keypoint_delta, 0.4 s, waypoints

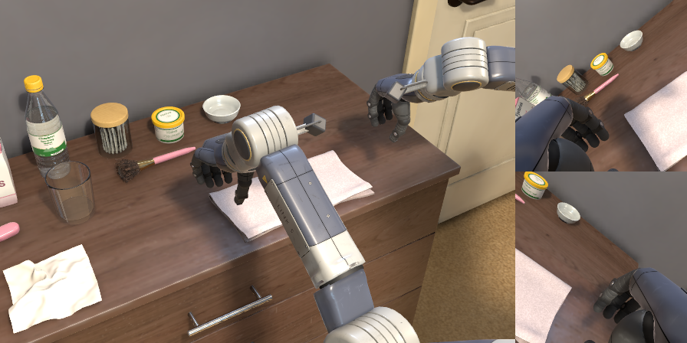R 237 689 959, -4 100 9, -48 -10 87, 34, tips 15 23 124, 21 71 125, 4 72 125, -12 72 122, -28 73 109. L -41 689 792, -5 100 8, 48 10 -87, 34, tips 15 -22 125, 21 -71 125, 4 -71 125, -12 -71 121, -28 -74 109. Camera 829, 0 64 77, 100 0 0

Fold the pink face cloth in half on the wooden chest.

R509492502500502498495500505t500500500i500500500m500500500l500500500 L495492491498499501498499501t500500500i500499500m500500500r500500500l500500500
